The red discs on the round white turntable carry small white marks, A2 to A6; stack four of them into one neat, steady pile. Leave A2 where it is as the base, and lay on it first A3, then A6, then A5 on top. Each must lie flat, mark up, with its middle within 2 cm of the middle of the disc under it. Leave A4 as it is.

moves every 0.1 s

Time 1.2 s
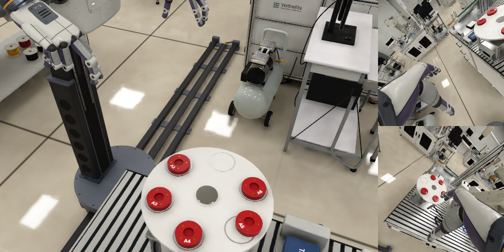C543 R441592393500600500592500460096t515488623i524605624m506606625r490540567l478539561e344576415 L495611487500600500408500540096t515512623i521394624m504394625r487393622l472396602e513560569

B500478520
B500466531
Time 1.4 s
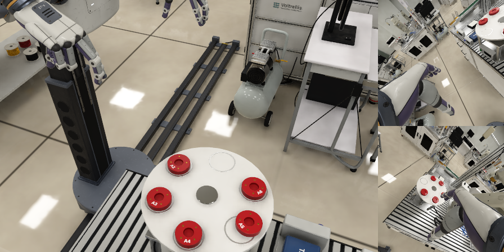C543 R443591393500600500592500461096t515488623i524605624m506606625r490540566l479539560e346576410 L495610487500600500408500538096t515512623i521394624m504394625r487393622l472396602e511560569

B500455540
B499447548
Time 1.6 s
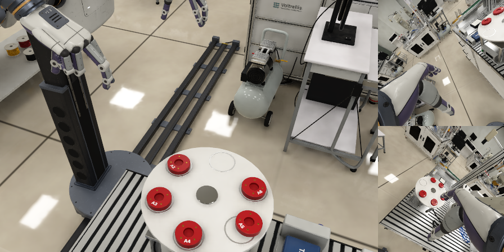C543 R449591386500600500595500468096t515488623i524605624m506606625r490540566l479539560e350576399 L494610484500600500405500532096t515512623i521394624m504394625r487393622l472396602e506560567

B496440554
B493436558
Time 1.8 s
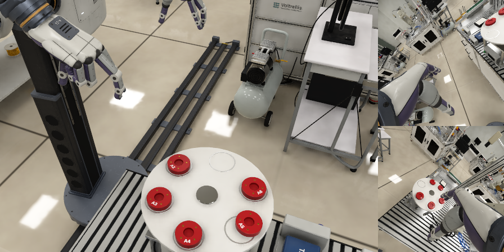C543 R455592379500600500597500475096t515488623i524605624m506606625r490540566l479539560e356576385 L493611479500600500403500525096t515512623i521394624m504394625r487393622l472396602e498560564

B490433561
B487433561
